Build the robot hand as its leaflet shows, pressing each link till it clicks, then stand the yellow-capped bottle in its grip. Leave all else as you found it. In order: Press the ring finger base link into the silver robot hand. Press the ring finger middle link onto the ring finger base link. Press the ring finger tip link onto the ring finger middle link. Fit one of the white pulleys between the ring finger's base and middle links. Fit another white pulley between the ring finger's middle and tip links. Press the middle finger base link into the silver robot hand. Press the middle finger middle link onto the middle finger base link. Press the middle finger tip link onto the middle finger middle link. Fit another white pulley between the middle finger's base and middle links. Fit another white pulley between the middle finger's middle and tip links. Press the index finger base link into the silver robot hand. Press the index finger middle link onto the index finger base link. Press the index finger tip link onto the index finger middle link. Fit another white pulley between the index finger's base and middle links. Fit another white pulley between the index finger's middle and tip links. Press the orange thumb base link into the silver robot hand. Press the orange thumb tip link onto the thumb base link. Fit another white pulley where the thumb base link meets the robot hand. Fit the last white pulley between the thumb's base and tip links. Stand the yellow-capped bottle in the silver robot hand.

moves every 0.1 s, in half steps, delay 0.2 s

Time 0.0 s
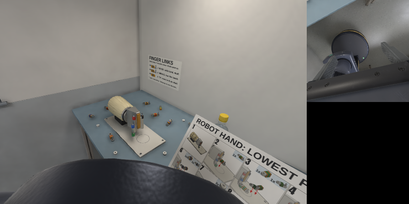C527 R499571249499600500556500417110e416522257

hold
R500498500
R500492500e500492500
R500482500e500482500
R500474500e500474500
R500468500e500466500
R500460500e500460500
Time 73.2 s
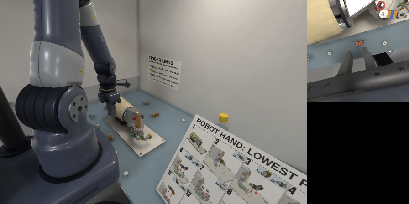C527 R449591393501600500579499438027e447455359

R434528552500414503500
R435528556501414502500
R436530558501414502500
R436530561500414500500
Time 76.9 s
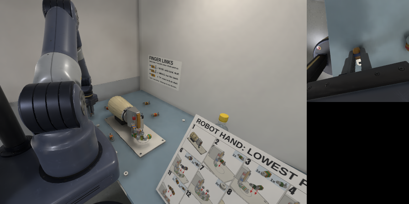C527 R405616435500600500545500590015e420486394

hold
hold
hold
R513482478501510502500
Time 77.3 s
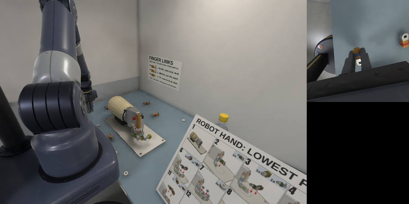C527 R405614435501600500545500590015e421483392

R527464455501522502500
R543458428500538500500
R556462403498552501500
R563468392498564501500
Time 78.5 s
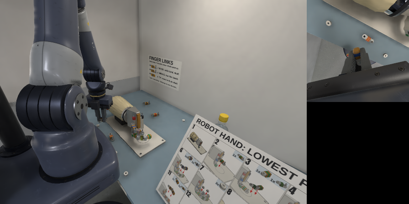C527 R450594384499600500594501466015e446456360

R626474468499580498500
R628478476499576498500
R628486479499568498500
R616502481500554497500
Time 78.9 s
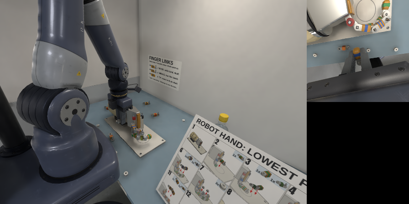C527 R473590378499600500563501423015e459453350

R598516484499542496500
R564526492497526497500
R534530497499514498500
R513520499500506500500
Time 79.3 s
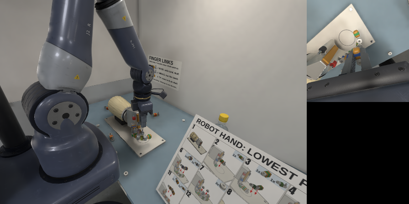C527 R493593375499600500535500406015e470456351

hold
hold
hold
hold
hold
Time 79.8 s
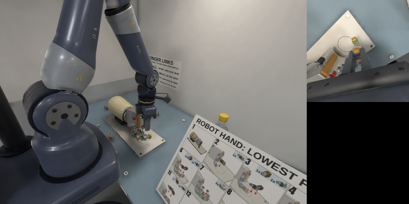C527 R495595376500600500532500405015e473458353

R500500500
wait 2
R499500498
R497504500500502500500
R497508500500504500500
R499510498500504500500
R499510498
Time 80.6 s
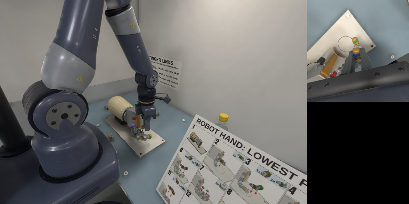C527 R494596376500600500531500405015e474458354

R500510500
R500510500
R500512497
R499512498
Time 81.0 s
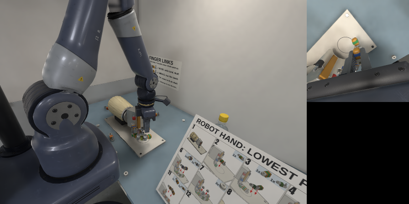C527 R494599376499600500530500405015e476460356

R500510500
R500510500
R499512498
R499516498
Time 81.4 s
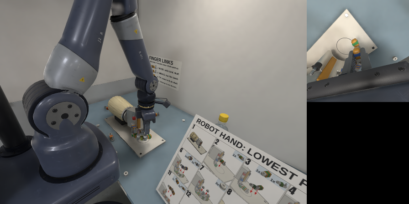C527 R494601376499600499530500405015e477461357

R499510498
hold
hold
R499502498
R499500498500500500514
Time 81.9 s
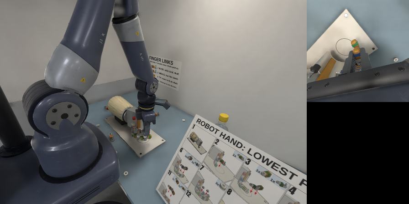C527 R495602376499600499530500405015e478462358

R499500498500500500512
hold
hold
R502496499
R500478497
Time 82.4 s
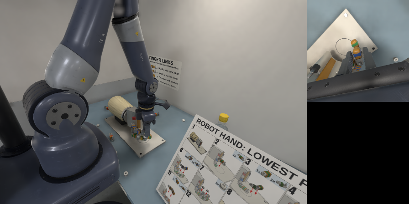C527 R494602376499600499530500405027e478462358

R497456500
R483426502
R463408506
R424434513
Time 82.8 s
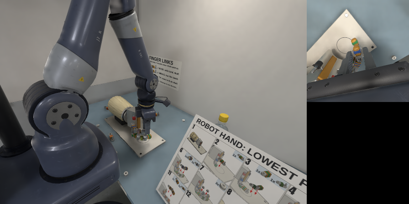C527 R493593376500600499530500405027e470456351

R391474524
R379508528
R380528533501500502500
R382536544
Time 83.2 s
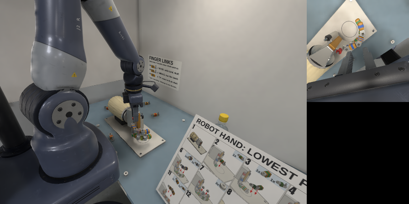C527 R476584380500600499530499405027e455451345

R386536554
R395534565
R401536575
R406540584
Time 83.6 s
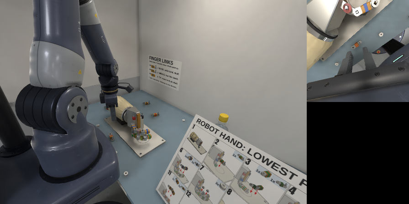C527 R448593391501600499530499405027e446455360

R415544585
R431554573
R448560556
R468552533
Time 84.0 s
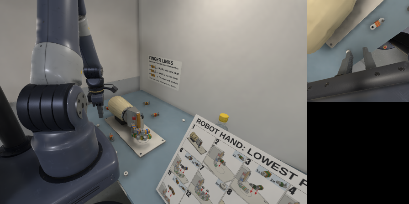C527 R431601407501600499530499405027e435465377

R485540513
R497522503
hold
hold
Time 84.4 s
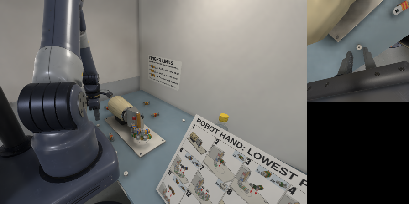C527 R425611413500600499530499405027e431473385

hold
hold
R499510496
R496522493
R498532494
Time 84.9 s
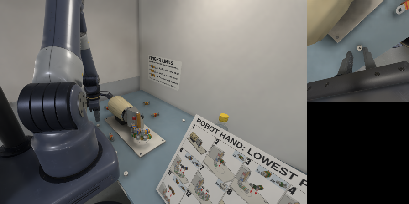C527 R425613413500600500530500405027e431473386

R499536496
R500534497
R500526497
R502516499
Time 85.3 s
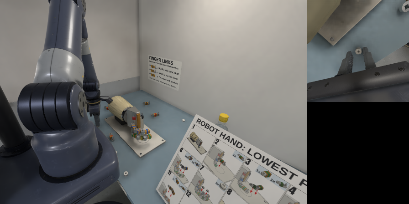C527 R424620412500600500530500405027e430479391

R502508499501500502473
hold
hold
hold
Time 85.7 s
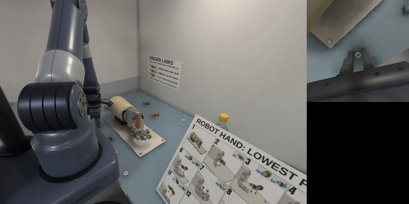C527 R424623412499600500530500405015e430481393

R502496499
R502488499
R502476499
R500460497
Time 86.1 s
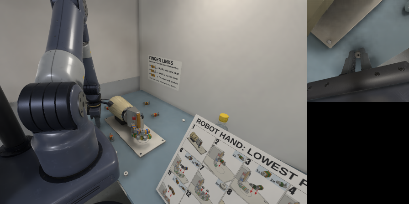C527 R425621412499600500530500405014e430480392

R500452497
R500468500
R500490500
hold
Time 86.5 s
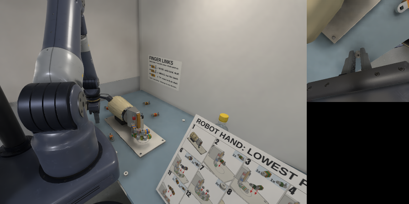C527 R424613412499600500530500405014e431474386

hold
R518476487
R540454473
R567440458
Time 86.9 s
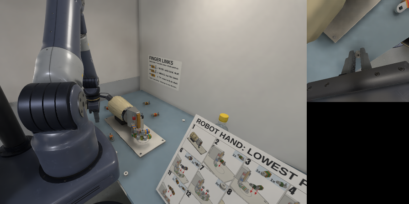C527 R426612411500600500530500405014e432472385

R586436446499500498500
R598436439
R599440437
R601444436
